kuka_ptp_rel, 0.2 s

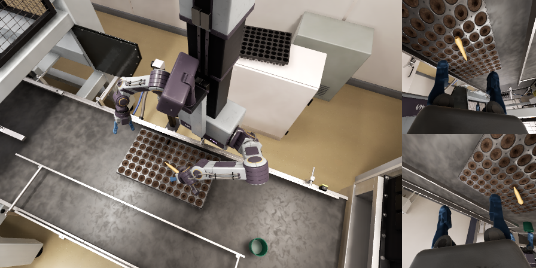R joints 166 -16 -66 139 -55 -30 93, 285 -336 237, 44 12 -89, -79 52 -32, 72. L joints 143 25 55 120 30 -34 72, 316 36 193, -3 -39 -92, 83 -53 19, 72. Torso joints 505. Base. Camera 508 280 1266, -36 -24 -90, -55 84 0

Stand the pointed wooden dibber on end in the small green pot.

R: PTP_REL {A1 -0.02, A2 0.03, A3 0.03, A4 -0.07, A5 -0.01, A6 0.01, A7 0.05}
L: PTP_REL {A1 -0.02, A2 -0.04, A3 0.00, A4 -0.08, A5 -0.01, A6 -0.02, A7 -0.02}
SET_base({forward 9.7, left 13.0, turn_left -2.66})
